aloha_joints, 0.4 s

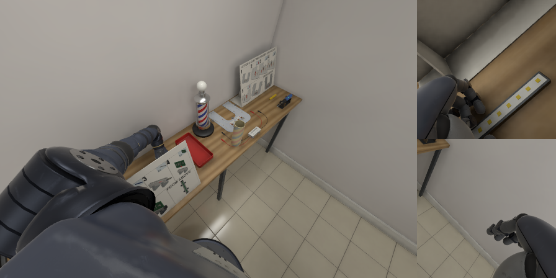R joints 2 94 8 124 77 -66 38, 459 -382 469, 0 0 -100, 100 0 0, 96, tips 15 -12 123, 21 106 124, 4 106 125, -13 107 122, -28 104 102. L joints 21 41 -23 32 75 -90 -146, 323 486 -3, -8 4 -100, 41 91 0, 17, tips 17 -24 106, 17 -70 108, 6 -44 75, -10 -40 66, -21 -39 60. Torso joints 861. Base. Head 34 52. Camera 112 42 806, 51 34 -79, 56 -83 0
[0.368, 0.709, -0.402, 0.561, 1.310, -1.564, -2.555, 0.18, 0.017, -0.024, 0.106, 0.017, -0.070, 0.108, 0.006, -0.044, 0.075, -0.010, -0.040, 0.066, -0.021, -0.039, 0.060, 0.041, 1.641, 0.133, 2.156, 1.346, -1.147, 0.660, 1.00, 0.015, -0.012, 0.123, 0.021, 0.106, 0.124, 0.004, 0.106, 0.125, -0.013, 0.107, 0.122, -0.028, 0.104, 0.102, 0.861, 0.000, 0.000, 0.000, 0.592, 0.907]

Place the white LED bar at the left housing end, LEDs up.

[0.371, 0.707, -0.403, 0.553, 1.308, -1.563, -2.559, 0.10, 0.018, -0.029, 0.106, 0.018, -0.064, 0.108, 0.006, -0.044, 0.075, -0.010, -0.040, 0.067, -0.021, -0.039, 0.060, 0.040, 1.643, 0.133, 2.156, 1.347, -1.146, 0.660, 1.00, 0.015, -0.012, 0.123, 0.021, 0.106, 0.124, 0.004, 0.106, 0.125, -0.013, 0.107, 0.122, -0.028, 0.104, 0.102, 0.861, 0.000, 0.000, 0.000, 0.592, 0.907]
